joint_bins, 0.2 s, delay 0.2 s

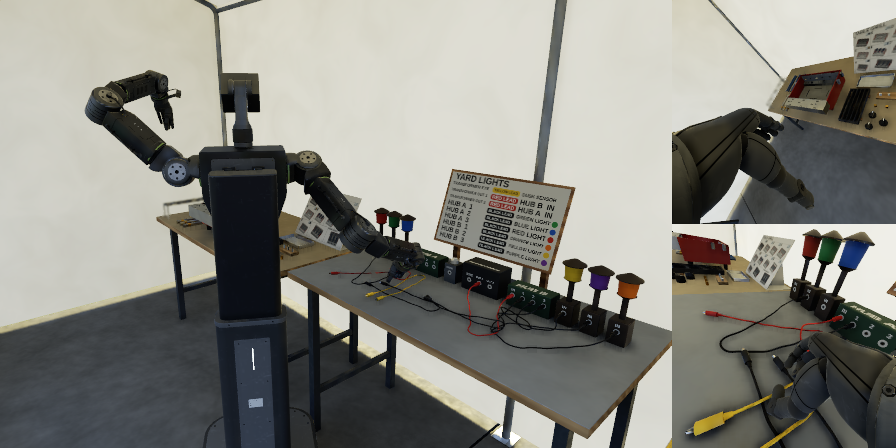R joints -53 22 52 83 107 -60 -49, 111 -519 867, 17 47 -87, 94 -35 0, 16, tips 14 20 91, 14 59 92, 5 37 62, -9 34 55, -18 33 50. L joints -8 131 34 97 116 -70 29, 478 305 1435, 0 0 -100, -100 0 0, 81, tips 13 10 103, 18 -89 104, 3 -90 105, -11 -90 102, -24 -88 86. Torso joints 861. Base. Camera -1462 -54 1570, 95 -16 -28, -16 -99 0

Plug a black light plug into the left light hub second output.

126 121 127 138 118 148 153 51 128 128 128 128 128 128 128 128 128 128 128 128 128 128 128 128 128 128 128 128 128 128 255 128 128 128 128 128 128 128 128 128 128 128 128 128 128 128 128 128 128 128
